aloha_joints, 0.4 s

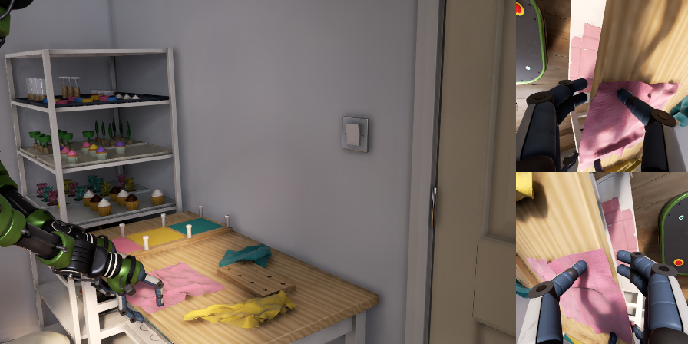R joints -28 -25 78 79 34 124, 348 -186 782, 43 -4 -90, -88 20 -43, 42, tips 0 -30 146, 12 29 146, -12 29 147. L joints -63 -9 67 -79 -58 -63, 350 7 782, 43 0 -90, 90 10 43, 42, tips 0 30 145, 12 -29 146, -12 -29 146. Torso joints 802. Base. Camera -134 -1303 1383, 59 78 -21, 80 -60 -3
[-1.100, -0.160, 1.167, -1.378, -1.017, -1.101, 0.33, 0.000, 0.030, 0.145, 0.012, -0.029, 0.146, -0.012, -0.029, 0.146, -0.480, -0.442, 1.365, 1.385, 0.599, 2.165, 0.33, 0.000, -0.030, 0.146, 0.012, 0.029, 0.146, -0.012, 0.029, 0.147, 0.802, 0.000, 0.000, 0.000]

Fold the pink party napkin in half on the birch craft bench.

[-1.017, -0.154, 1.204, -1.285, -0.932, -1.231, 0.32, 0.000, 0.029, 0.146, 0.012, -0.029, 0.146, -0.012, -0.028, 0.147, -0.395, -0.422, 1.402, 1.570, 0.492, 1.935, 0.33, 0.000, -0.030, 0.145, 0.012, 0.029, 0.147, -0.012, 0.029, 0.146, 0.801, 0.000, 0.000, 0.000]
